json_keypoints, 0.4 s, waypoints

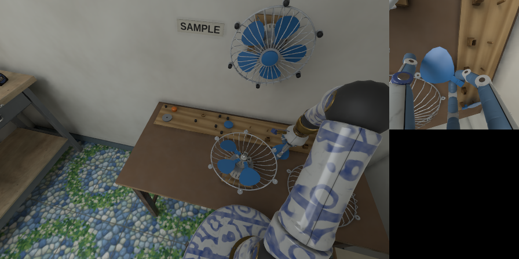R 568 -146 854, 26 -4 -97, 85 -47 25, 59, tips 0 -86 146, 12 4 146, -12 4 147. Base. Camera 14 168 1547, 61 14 -78, 23 -97 0
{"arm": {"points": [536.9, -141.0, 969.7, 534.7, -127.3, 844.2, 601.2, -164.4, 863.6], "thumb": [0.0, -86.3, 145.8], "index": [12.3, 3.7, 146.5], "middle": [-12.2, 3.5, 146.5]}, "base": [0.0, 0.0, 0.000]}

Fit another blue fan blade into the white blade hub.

{"arm": {"points": [520.0, -116.8, 1015.3, 521.2, -134.1, 892.3, 579.1, -111.0, 906.2], "thumb": [0.0, -85.7, 145.7], "index": [2.7, 2.2, 142.5], "middle": [-2.7, 2.1, 142.6]}}
